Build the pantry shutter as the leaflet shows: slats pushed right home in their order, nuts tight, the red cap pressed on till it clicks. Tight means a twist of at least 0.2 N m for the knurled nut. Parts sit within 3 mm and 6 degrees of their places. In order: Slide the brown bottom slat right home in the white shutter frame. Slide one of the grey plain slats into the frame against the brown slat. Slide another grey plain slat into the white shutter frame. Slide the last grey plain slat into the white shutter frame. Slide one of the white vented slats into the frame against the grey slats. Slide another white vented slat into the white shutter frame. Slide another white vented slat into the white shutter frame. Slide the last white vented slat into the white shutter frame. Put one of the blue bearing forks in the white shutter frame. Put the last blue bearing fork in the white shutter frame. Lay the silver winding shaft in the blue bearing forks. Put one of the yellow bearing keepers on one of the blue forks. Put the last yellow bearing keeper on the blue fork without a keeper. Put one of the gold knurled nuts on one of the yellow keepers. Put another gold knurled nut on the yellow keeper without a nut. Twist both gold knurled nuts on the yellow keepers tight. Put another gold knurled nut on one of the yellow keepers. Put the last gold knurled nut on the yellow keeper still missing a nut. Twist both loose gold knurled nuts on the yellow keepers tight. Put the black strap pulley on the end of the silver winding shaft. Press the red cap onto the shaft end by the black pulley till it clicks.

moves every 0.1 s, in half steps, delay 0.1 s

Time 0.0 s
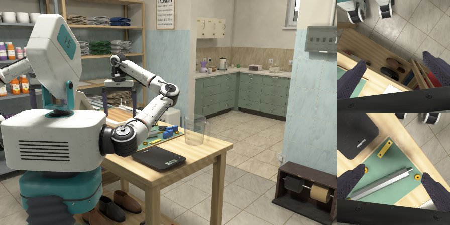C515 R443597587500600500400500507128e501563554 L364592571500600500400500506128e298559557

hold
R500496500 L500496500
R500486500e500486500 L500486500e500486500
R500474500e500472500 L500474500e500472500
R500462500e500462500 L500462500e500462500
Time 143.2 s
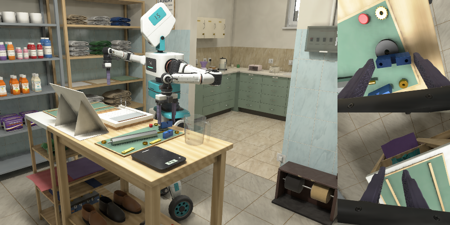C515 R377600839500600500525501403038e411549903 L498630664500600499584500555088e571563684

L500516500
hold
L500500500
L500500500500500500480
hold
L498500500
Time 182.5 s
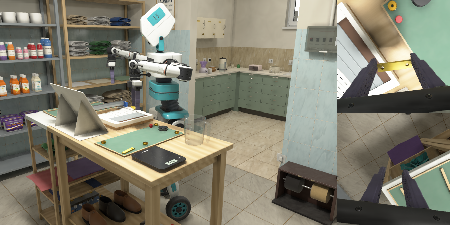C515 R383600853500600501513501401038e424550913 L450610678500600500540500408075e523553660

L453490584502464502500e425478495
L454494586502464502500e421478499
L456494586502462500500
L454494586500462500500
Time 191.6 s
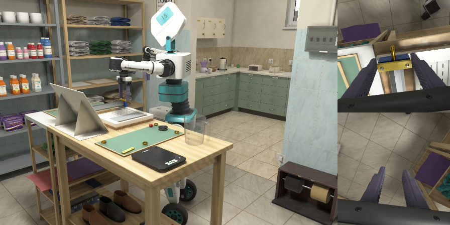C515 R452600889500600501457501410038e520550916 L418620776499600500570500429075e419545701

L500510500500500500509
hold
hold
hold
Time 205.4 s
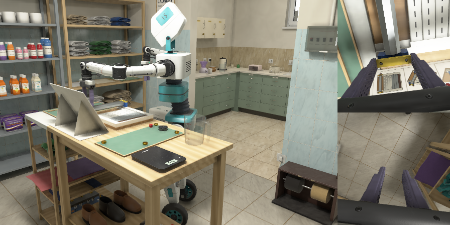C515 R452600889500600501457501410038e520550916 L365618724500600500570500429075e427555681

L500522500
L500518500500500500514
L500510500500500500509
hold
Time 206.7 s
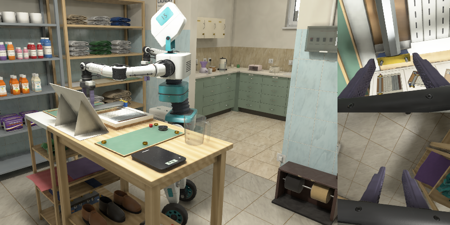C515 R452600889500600501457501410038e520550916 L366617724500600500570500429084e427556681

L549450539500504500500e509476489
L571462552500506500460
L585478553500506500460
L592492550500504498460
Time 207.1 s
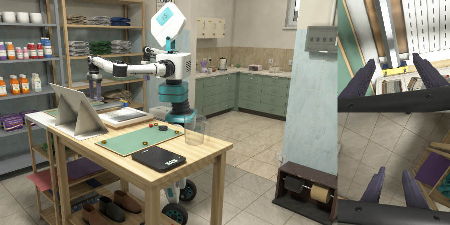C515 R452600889500600501457501410038e520551916 L378608733499600500567501426084e429552679

L597504541500504498462
L602514530502504498500
L602522514502506498500
L603530500
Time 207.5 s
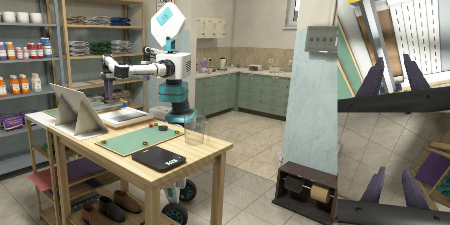C515 R452600889500600501457500410038e520551916 L399609741499600500565501424044e431552675

L599536486500504498500e536504460
L596540475502506498500
L585540468
L572536465500504498500
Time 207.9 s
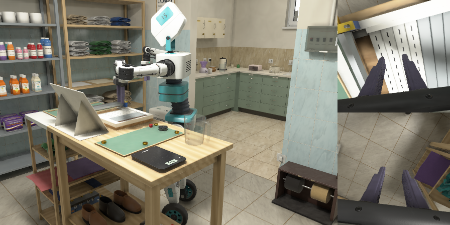C515 R452600889500600500457500410038e520550916 L420617737498600500562501421038e439554666

L555528471
L538520477500502498500
L519510488
hold
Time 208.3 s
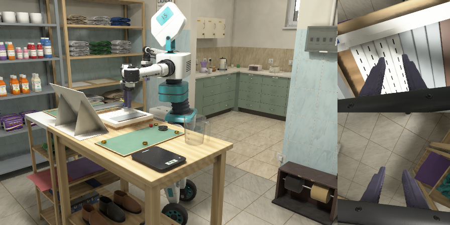C515 R452600889500600501457500410038e520550916 L431622732499600500561501420038e448556659

L500500500
hold
hold
B500500506
B500500517
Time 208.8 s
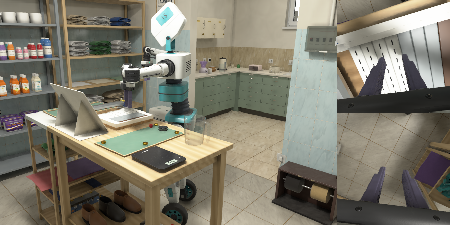C515 R452600889500600501457501410038e519550916 L431622731499600500561501420038e450556658

B500500530
R498500498 B500500541
L502500498 B500500551
B500500559
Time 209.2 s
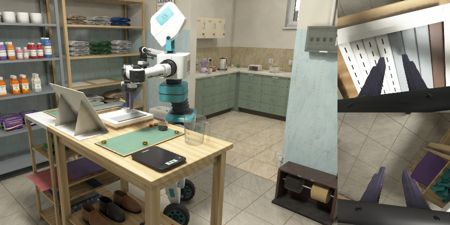C515 R443600883500600501464500407038e508550916 L435622724499600500567501426038e459556653

R500500498 B500500566
B500500572
B500500575
B500500576
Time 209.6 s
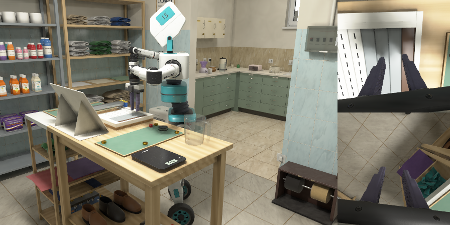C515 R421600862500600501486501401038e473550908 L449622706499600500582501443038e493556641

B500500575
B500500572
B500500568
B500500561
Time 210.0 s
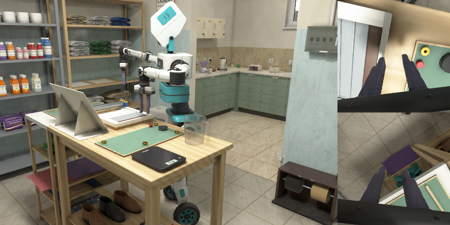C515 R406600841500600501506501400038e452550898 L465622694499600500592501460038e517556638

B500500552
B500500542
R500500502 B500500532
B500500520
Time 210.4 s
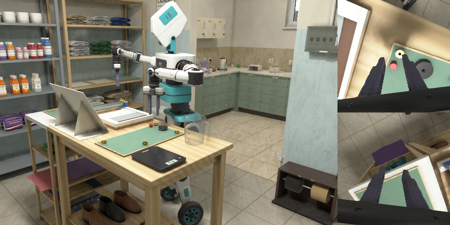C515 R398600821500600501522501403038e433550885 L480622686499600500597501476038e539556640

R500500502 L498500500 B500500508
R500500502
hold
hold
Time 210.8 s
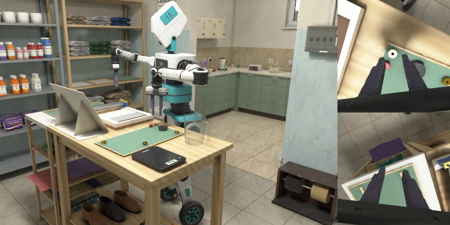C515 R396600817500600501526501403038e429550882 L483622684499600500598501479038e544556640

hold
L498516498
L496536498
L496556500500502500500
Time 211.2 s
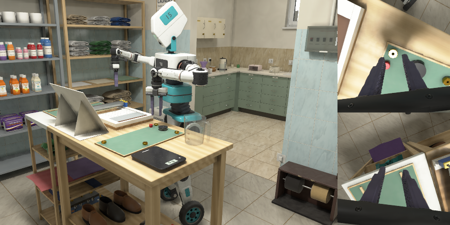C515 R396600817500600500526501403038e429550882 L482624684499600500598501479038e544557640

L498566500
L498558500
L500542500
L500522500500500500500
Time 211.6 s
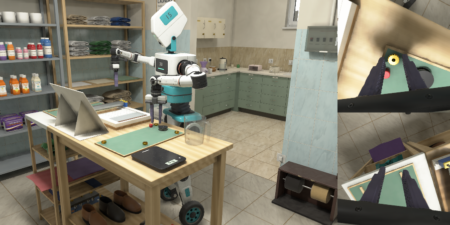C515 R396600817500600500526501403038e429550882 L482636684500600500598500478038e543560640

hold
L500500500
L500500500500500500479
hold
hold
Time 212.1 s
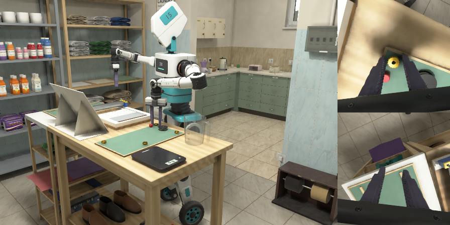C515 R396600817500600500526501403038e429550882 L482639684500600500598500478038e542561641

hold
hold
hold
hold
L500500500500500500490
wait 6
L500488500
L500476502
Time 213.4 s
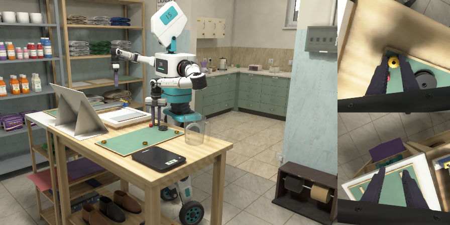C515 R396600817500600500526501403038e429550882 L482639684500600500598500478023e542561640

L496472504
L493474511500498500500
L481470524500496500500
L471462542500494500500
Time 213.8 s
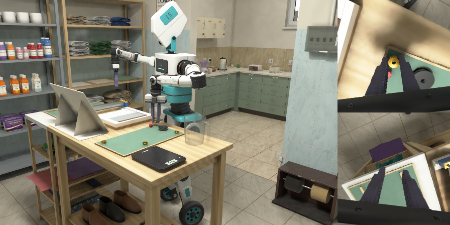C515 R396600817500600500526501403038e429550882 L481634685500600500598500479023e541560640

L457454559500492500500e406486503
L448450575500492500500e385486512
L443452581500492500500e380486520
L441456583502490500500e377484537
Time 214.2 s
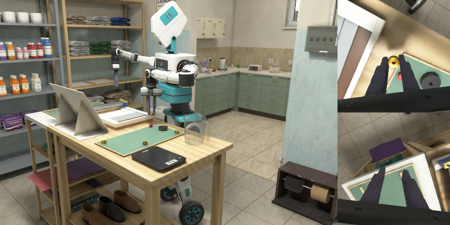C515 R396600817500600501526501403038e429550882 L471623700500600499599500485023e515557643

L440458586502490500500e384478542
L440460586502492502500e392482555
L440464586500492502500e400480560
L438466588500490502500e407480567
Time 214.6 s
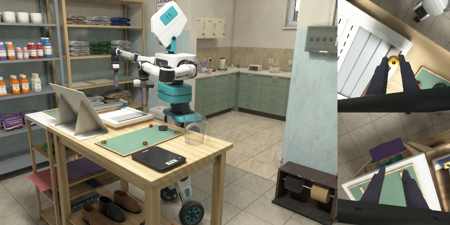C515 R396600817500600501526501403038e429550882 L459615716500600499600500491023e496554651

L438470588500490502500e416478574
L438474590502492502500e425478581
L436478590502492502500
L436482590500490502500
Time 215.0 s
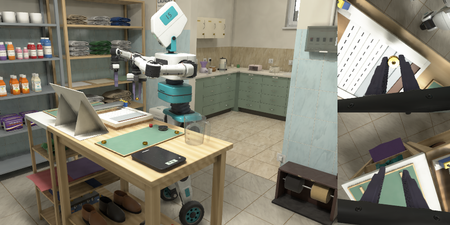C515 R396600817500600501526501403038e429551882 L444607738500600499600500499023e473548673

L434486590500490502500
L434490588502492502500
L439494584502492504500
L444498575500492504500
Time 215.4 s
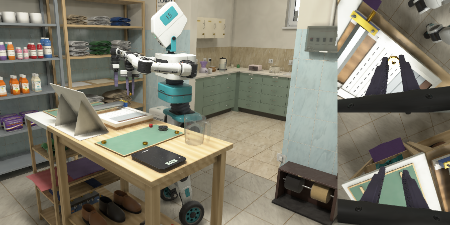C515 R396600817500600501526501403038e429550882 L432604755501600499600499505023e464546689

L456500557
L468500540500496502500
L482500520
L493500505
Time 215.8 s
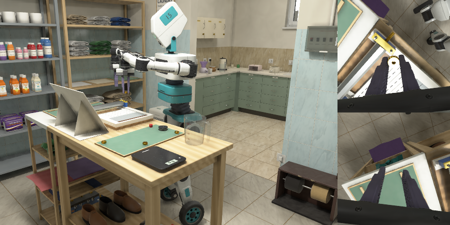C515 R396600817500600501526501403038e429550882 L422604768500600499599500510023e460546705

hold
hold
L500514498502500500500
L500530498
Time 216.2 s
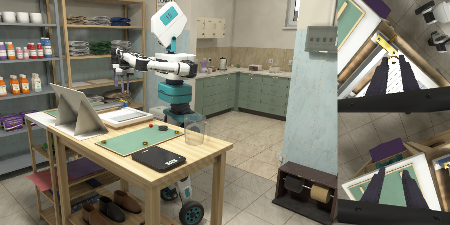C515 R396600817500600500526501403038e429550882 L421604769499600499599501511023e459546705

L500544498e499516494
L500552500
L500544500
L500530500
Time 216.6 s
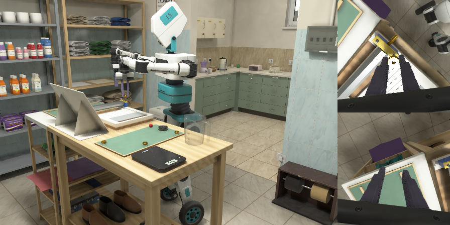C515 R396600817500600500526501403038e429550882 L421613769500600500599500511023e459550704

L500514500
L500506500
hold
hold
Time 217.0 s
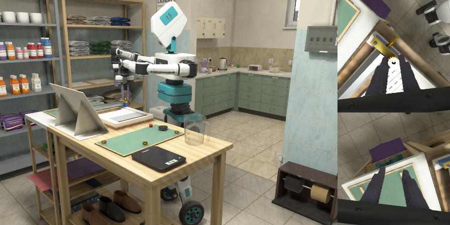C515 R396600817500600500526501403038e429550882 L421617769500600500599500511023e459552704

L500504498
L500510498
L500510500
L500504500500508500500
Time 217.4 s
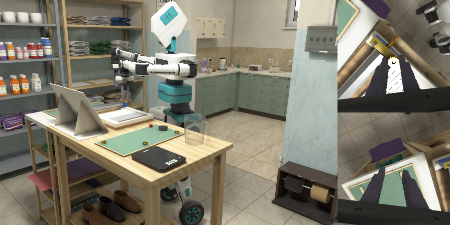C515 R396600817500600500526501403038e429550882 L421618769500600500599500511023e459553704

L500502500500544500500
L500504500500580500514
L500504500500598500511e502500496
L500504500500596500500
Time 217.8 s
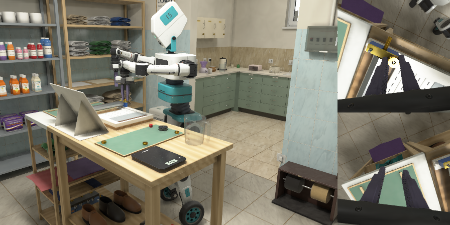C515 R396600817500600500526501403038e429550882 L421619769500600500596501471027e459553704

L500500500500560500500
L500498500500520500500
hold
L500500500500500500500
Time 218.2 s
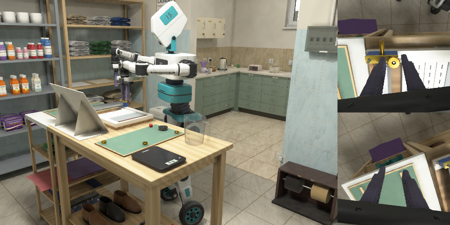C515 R396600817500600500526501403038e429550882 L421619769499600501579501438034e459553704

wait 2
L500486500
L500472498500498500500
L505464487500492500500
L509462473500486500500
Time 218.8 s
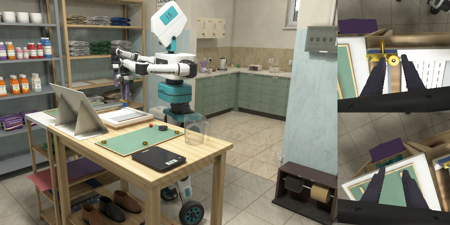C515 R396600817500600500526501403038e429550882 L421615768500600501579501439034e459552703

L518464450500480500500
L528468428500474500500e522480429
L536476411500468498500e532482414
L541482405500466498504
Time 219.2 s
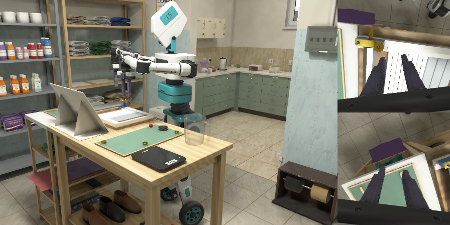C515 R396600817500600500526500403038e430550882 L426607756499600501589501454034e462548693

L545488402500466498500
L547492402500466498500
L549498404500466498500
L551500403498466498500
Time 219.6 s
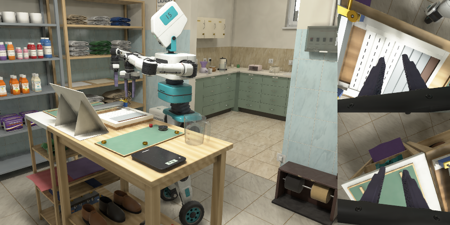C515 R396600817500600500526500403038e430550882 L437605732499600501598501481038e476547668

L553504403498466498500
L553506405500466498500
L556508409500466498500e587506435
L558510411500466498500e594502443
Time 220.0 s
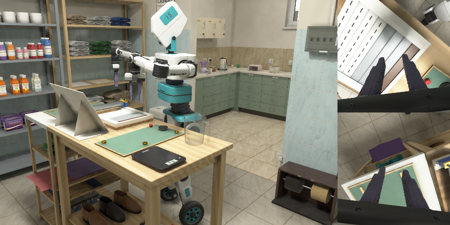C515 R396600817500600500526500403038e430550882 L447606714499600500600501504038e490549655

L562512410500468498500
L564514412500468498500
L565516416498466498500
L567518418498466498500
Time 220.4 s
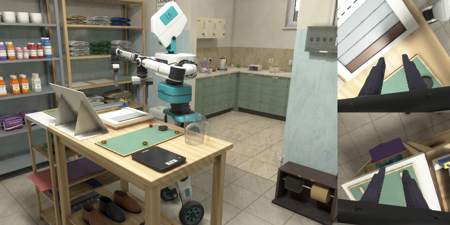C515 R396600817500600500526500403038e429550882 L461609694499600501596501529038e513551643

L569520419500466498500
L571522421500466498500
L574522425498466498500
L574524429498468498500
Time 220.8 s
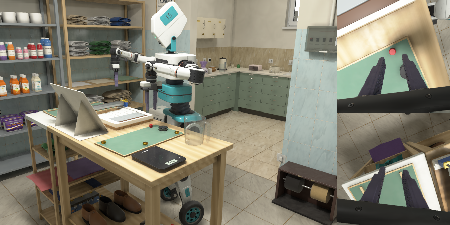C515 R396600817500600500526500403038e430550882 L477613677499600500585500553038e539554640

L576528431500468498500
L581530432500466498500
L581530436498466500500
L582530440498466500500
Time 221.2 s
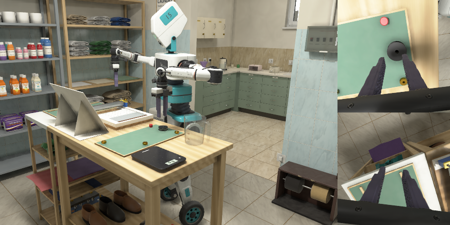C515 R396600817500600500526500403038e429550882 L494619662500600500569500572038e564554645

L578530445500470498500e584496549
L571526449500472498500e568498544
L556522461500476500500e551500538
L541516473498484500500e534498528
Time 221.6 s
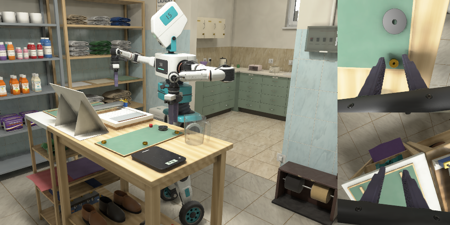C515 R396600817500600500526500403038e429550882 L510625650500600500551500586038e583553656

L522508485498492498500e518498514
L507502493e500496502
hold
L498500500500500500500
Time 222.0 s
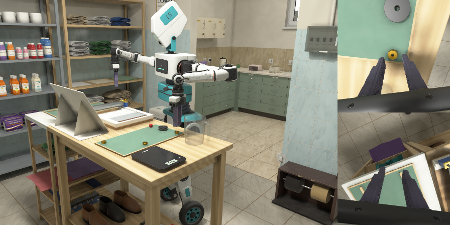C515 R396600817500600500526501403038e429550882 L514627647500600499546500589038e588553660

hold
L498510500
L498524498
L498540498
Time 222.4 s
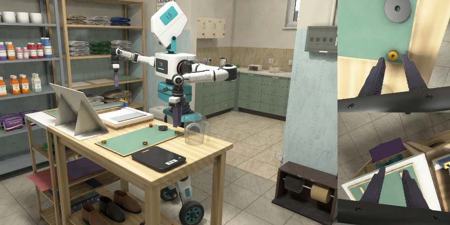C515 R396600817500600500526501403038e429550882 L514629647500600499546501589038e588552660

L498548498502500502500
L500542500
L500528500
L500514500
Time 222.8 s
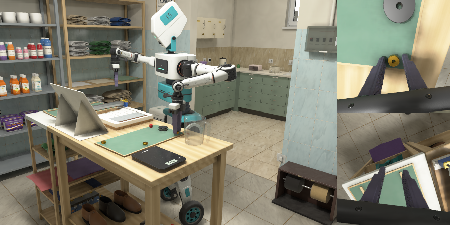C515 R396600817500600500526501403038e429550882 L514638647500600500546500589038e586552658

L500504500
hold
L500500500500500500479
hold
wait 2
